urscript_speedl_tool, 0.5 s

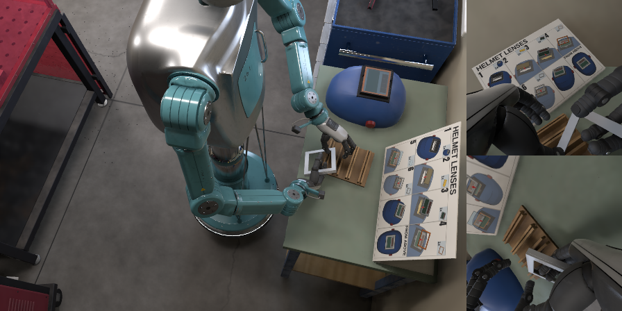R 226 1283 540, 42 -7 91, 27 96 -4, 51, tips 15 14 125, 21 80 125, 4 79 125. L 280 1290 575, 14 94 -32, -88 27 39, 47, tips 15 -18 124, 21 -77 125, 4 -81 125. Base. Camera 2244, -5 91 40, 100 6 0

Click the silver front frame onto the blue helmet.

speedl(in_tool([0.000, 0.000, 0.000, 0.00, 0.00, 0.00]), a=5) # right
rq_move(120) # right
set_thumb([0.000, 0.000, 0.000]) # right
set_index([0.000, 0.000, 0.000]) # right
set_middle([0.000, 0.000, 0.000]) # right
speedl(in_tool([-0.006, 0.013, 0.011, 0.21, 0.12, -0.26]), a=5) # left
rq_move(170) # left
set_thumb([0.001, -0.006, -0.001]) # left
set_index([0.000, 0.009, -0.001]) # left
set_middle([0.000, 0.010, 0.000]) # left
set_base([0.000, 0.000, 0.000])
